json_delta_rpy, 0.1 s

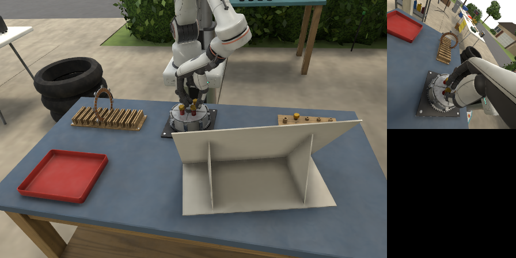R 553 131 121, 1 -1 -100, -32 -95 1, 20, tips 22 46 177, 34 87 178, 9 87 178, -14 57 94, -30 55 85. Base. Camera 1304 316 636, -75 -19 -64, -19 98 -7

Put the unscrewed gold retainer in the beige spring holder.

{"arm": {"position": {"x": 0.1, "y": 0.0, "z": 0.5}, "rotation": {"roll": -0.2, "pitch": 0.1, "yaw": -11.9}}}
